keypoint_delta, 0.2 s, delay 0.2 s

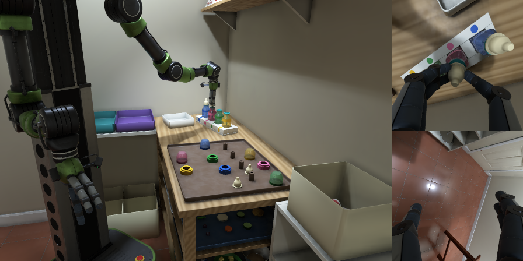R -267 402 554, 46 73 -50, 50 -68 -54, 126, tips 0 -75 146, 12 74 147, -12 74 147. L 112 392 1725, -1 100 0, 20 0 98, 21, tips 0 19 145, 12 -19 147, -12 -20 147. Base. Camera 1350, 0 32 95, 100 0 0

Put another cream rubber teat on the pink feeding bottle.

R500500500i500500500m500500500 L499500498498500486504500516t500492497i500508497m500509497 B500500500
